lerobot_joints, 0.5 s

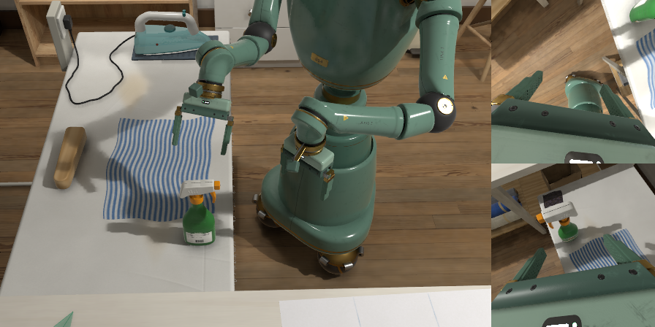R joints 42 -18 -12 78 151 93 136, 629 5 246, 57 29 -77, 54 -84 9, 110. L joints 59 37 -54 89 105 -125 84, 514 245 207, 0 0 -100, 0 -100 0, 110. Torso joints 362. Camera 1253 736 1210, -50 -46 -73, -69 73 1
{"right_j1.pos": 42.1, "right_j2.pos": -18.0, "right_j3.pos": -12.4, "right_j4.pos": 77.9, "right_j5.pos": 150.8, "right_j6.pos": 93.3, "right_j7.pos": 135.6, "right_grip.pos": 100, "left_j1.pos": 59.2, "left_j2.pos": 36.7, "left_j3.pos": -53.6, "left_j4.pos": 88.8, "left_j5.pos": 104.5, "left_j6.pos": -125.1, "left_j7.pos": 83.9, "left_grip.pos": 100, "t1.pos": 362.2}

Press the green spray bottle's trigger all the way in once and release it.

{"right_j1.pos": 42.4, "right_j2.pos": -17.7, "right_j3.pos": -14.5, "right_j4.pos": 75.8, "right_j5.pos": 157.8, "right_j6.pos": 84.0, "right_j7.pos": 135.8, "right_grip.pos": 100, "left_j1.pos": 59.2, "left_j2.pos": 36.7, "left_j3.pos": -53.5, "left_j4.pos": 88.7, "left_j5.pos": 104.5, "left_j6.pos": -125.0, "left_j7.pos": 83.9, "left_grip.pos": 100, "t1.pos": 362.1}
